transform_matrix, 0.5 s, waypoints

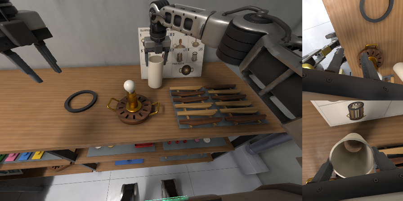R 620 -76 161, 14 1 -99, 6 -100 0, 83. L 381 251 272, 0 0 -100, 86 -51 0, 40. Base. Head -5 48. Camera 119 -7 425, 67 -6 -74, -9 -100 0
right matrix: 0.988 0.064 0.140 0.620 0.063 -0.998 0.012 -0.076 0.140 -0.003 -0.990 0.161; gripper: 0.083
left matrix: 0.514 0.858 0.000 0.381 0.858 -0.514 0.003 0.251 0.002 -0.002 -1.000 0.272; gripper: 0.040
base: 0.000 0.000 0.000
head: -0.088 0.836

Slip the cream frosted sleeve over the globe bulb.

right matrix: 0.969 0.204 0.139 0.543 0.201 -0.979 0.032 -0.036 0.143 -0.003 -0.990 0.313; gripper: 0.077
left matrix: 0.514 0.858 0.000 0.381 0.858 -0.514 0.003 0.251 0.003 -0.001 -1.000 0.272
